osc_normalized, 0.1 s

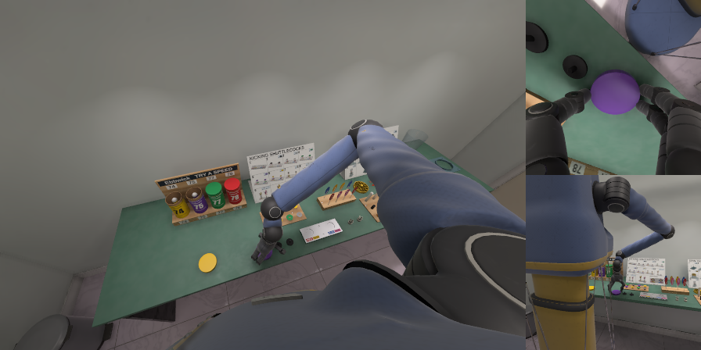R 420 -127 26, 12 8 -99, -58 82 0, 78, tips 0 -49 177, 15 52 178, -15 51 178. Base. Camera 131 -30 932, 63 -20 -75, -30 -95 0

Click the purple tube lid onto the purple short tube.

[0.002, 0.002, 0.032, 0.000, 0.000, 0.000, 0.17, 0.000, 0.000, 0.000, 0.000, 0.000, 0.000, 0.000, 0.000, 0.000, 0.000, 0.000, 0.000]
